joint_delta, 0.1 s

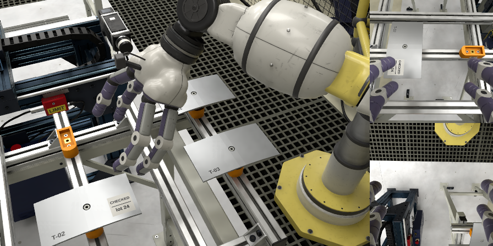R joints 132 10 -91 78 -51 103 126, 576 12 237, 0 0 -100, -59 81 0, 202, tips 29 -117 235, 29 116 235, -29 116 235, -29 -116 235. L joints -32 126 44 91 -91 76 -29, 820 695 150, 49 32 -81, 56 -83 0, 150, tips 29 88 234, 29 -88 234, -29 -88 235, -29 88 235. Torso joints 431. Camera 578 1228 783, 12 -68 -72, -98 -18 1

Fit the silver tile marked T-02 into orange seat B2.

R500500500499501501500500t500500500i500500500m500500500r500500500 L485491495451485476456501t500500500i500500500m500500500r500500500
